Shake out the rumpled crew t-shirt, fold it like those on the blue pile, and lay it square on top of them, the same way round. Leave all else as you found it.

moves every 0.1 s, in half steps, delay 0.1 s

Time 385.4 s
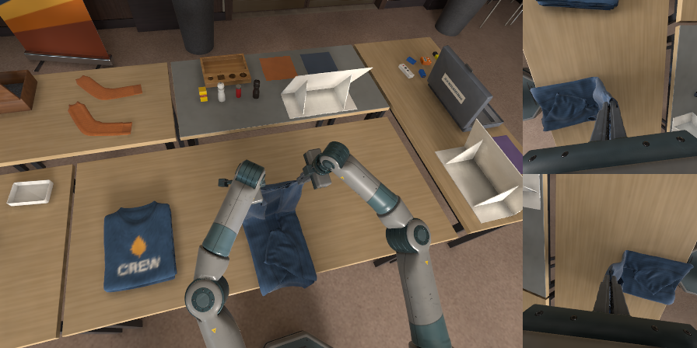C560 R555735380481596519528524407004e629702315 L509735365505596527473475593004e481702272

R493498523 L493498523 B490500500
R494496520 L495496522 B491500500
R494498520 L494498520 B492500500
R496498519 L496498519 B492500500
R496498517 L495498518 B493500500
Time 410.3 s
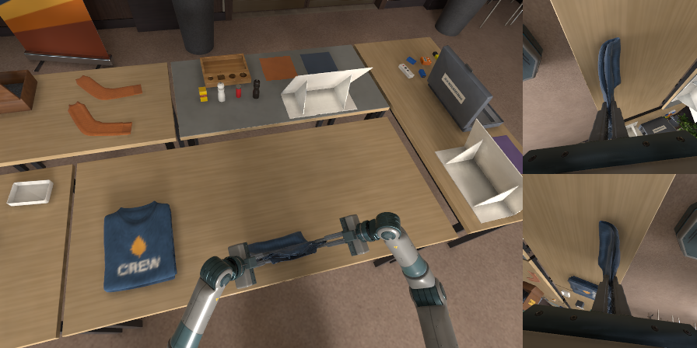C560 R571752324437577498527520406007e666754281 L525752311560573533473480594008e459745217

R501412494481500493500e467408512 L503410493480498494500
R502418489484500494500e479406508 L504416488482498495500
R504440488488502496500e493430504 L505438490
R504464491 L505464492493500500500
hold
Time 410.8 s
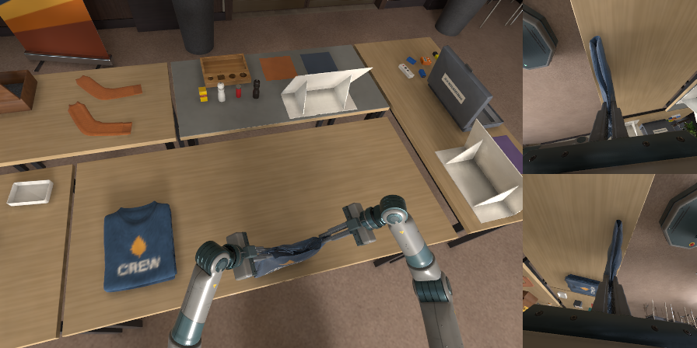C560 R571737323440579489527507404007e660737284 L525736310563574524472493596008e465732224

hold
R502496499
hold
hold
hold
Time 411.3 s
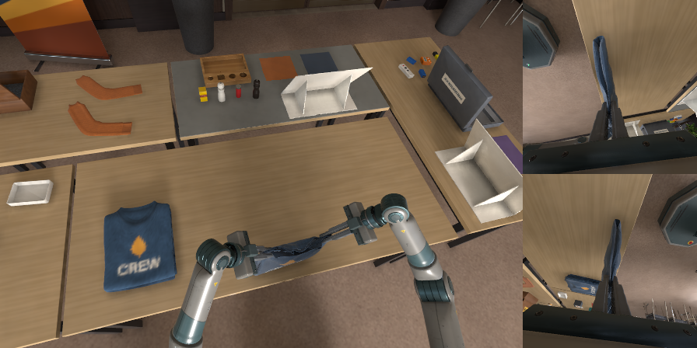C560 R571736323440579489526506404007e661735284 L526736310562575523472493596008e466731224

hold
hold
R505474485494498499500 L504474483495500496500
R508450471489498498500e503448498 L507454470490500495500
R513438454489500498500e515442498 L512442452490500495500
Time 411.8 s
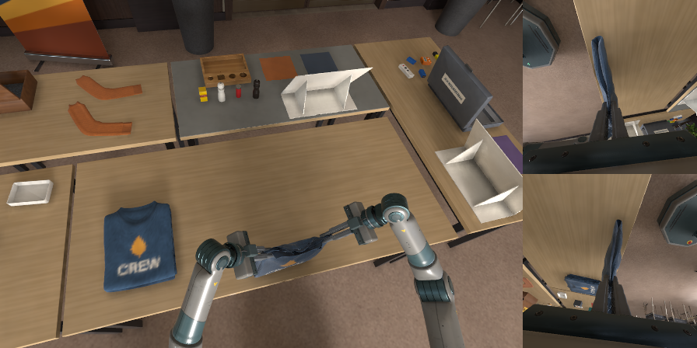C560 R572735323440579487527505404007e661735284 L526734309563574522472495596008e466731224

R518442439e535448495 L518444439492500498500
R523454428496500498500e541468493 L520456428
R522464422e541486493 L523464424
R523470421e542494492 L524470418
R524474418e536502494 L526472417
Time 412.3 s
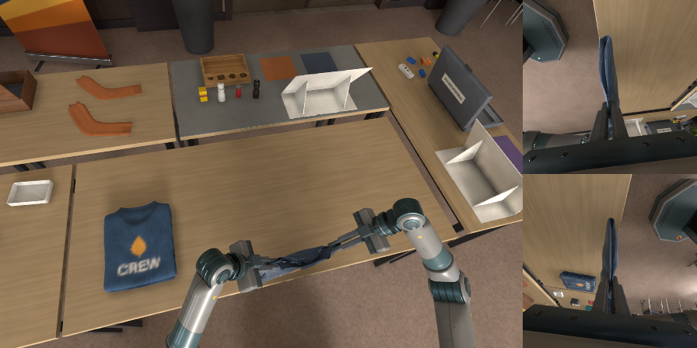C560 R575725311441579485526501404007e667726282 L529725297564574519472499596008e463727222

R526478417e536504494 L527476416
R524480416 L526480417
R525484413 L526484417
R525486413 L526488417
R525488413 L526490417
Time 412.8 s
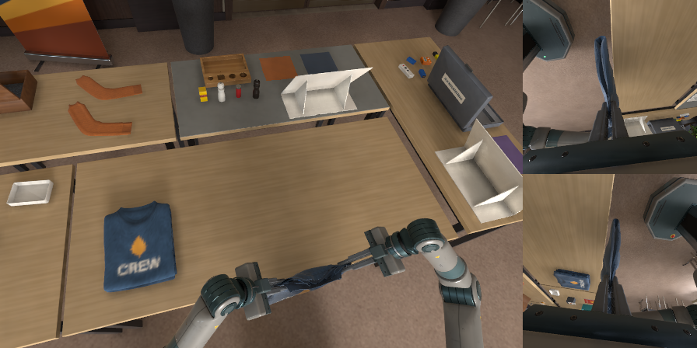C560 R580721295441579485526501404007e676726281 L534721281564574520472499596008e457727215

R526490415 L526490417
R526492415 L527492416
R526494415 L526494417
R527494416 L527494416
R526494417 L526494417
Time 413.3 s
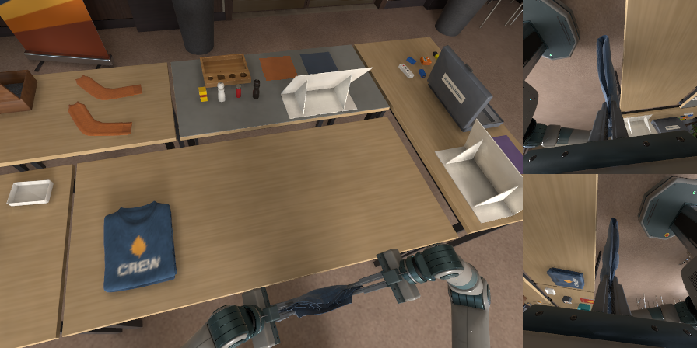C560 R585720278441579485526501404007e683726279 L539720265564574520472499596008e452728210

R527496416 L524496416
R527498416 L524498416
R527498416 L524498416
R526498417 L526498415
R526498417 L524496416
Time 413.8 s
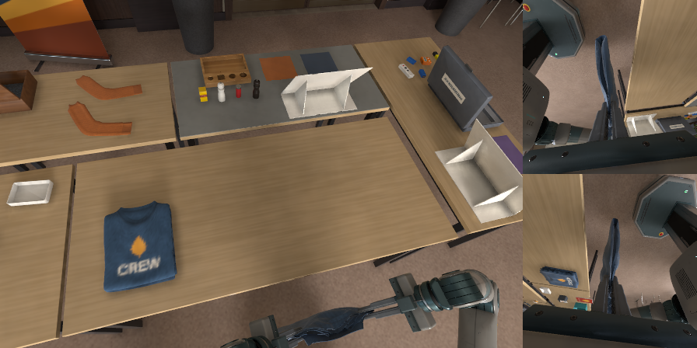C560 R590720262441579485526501404007e689726277 L544719249564574520472499596008e448727204

R525498420 L524496418
R521498429 L519496429
R517498442 L516496443
R510498460 L510498463
L506498480
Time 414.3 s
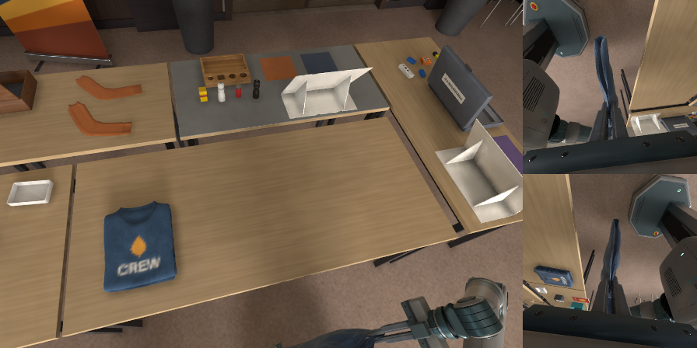C560 R594719248441579485527501404007e693724275 L548719235564574520472499596008e446725200

hold
hold
hold
hold
hold
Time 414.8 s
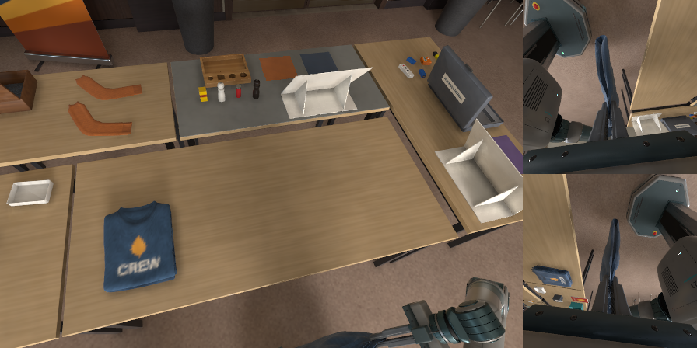C560 R594719247441579484527500404007e693723275 L549719234564574519472499596008e446725200

hold
hold
hold
hold
hold
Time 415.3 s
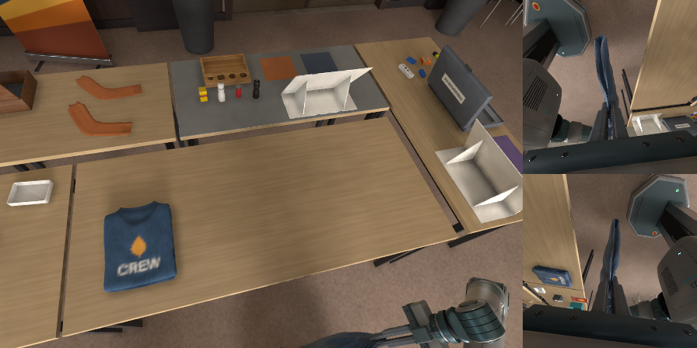C560 R594719247441579484527500404007e693723275 L549719234564574519472499596008e446725200

hold
hold
B501502500
B504506500
B507511499
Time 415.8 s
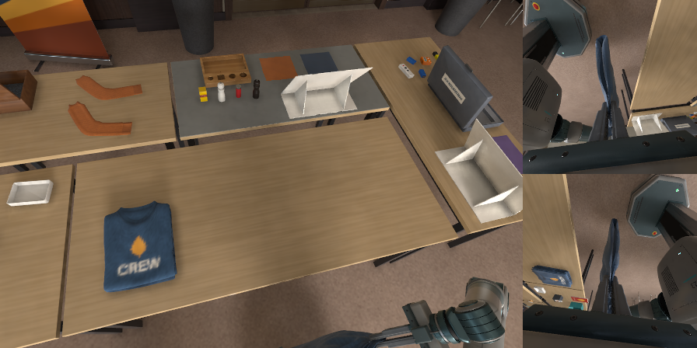C560 R594719247441579484527501404007e693723275 L548719234564574519472499596008e445725200

B510517499
B514522499
B517527499
B520532499
B523536499
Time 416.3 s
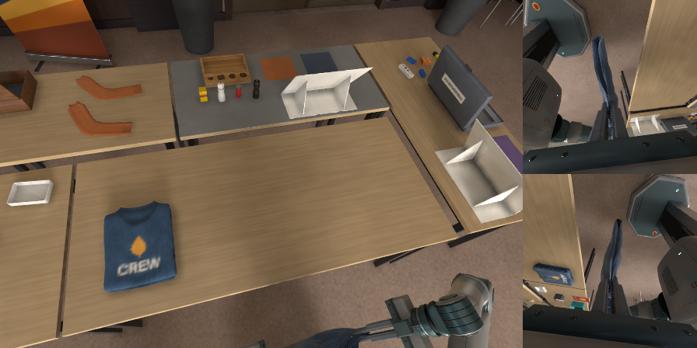C560 R581720251441579484526500404007e682723278 L536719238564575519473499596008e434725204

B525540498
B528545498
B530549498
B532551498
B534554498
